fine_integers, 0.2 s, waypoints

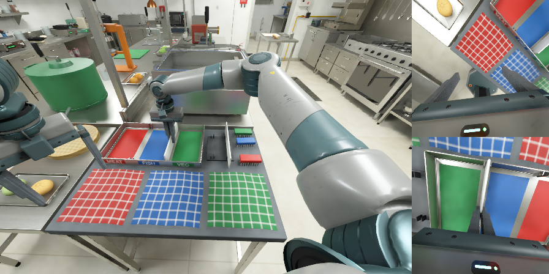R 699 -124 41, 0 0 -100, 47 88 0, 5. L 481 171 194, 0 0 -100, 38 -92 0, 128. Base. Camera 132 -35 542, 68 -32 -66, -42 -91 0
69863,-12421,4145,-7658,-30451,7,533,48111,17135,19375,-30804,-6122,-27,12800,0,0,0

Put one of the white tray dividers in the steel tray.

69835,-12518,4045,-7659,-30472,33,2665,48155,17138,19376,-30807,-5992,-5,12800,29,3,5
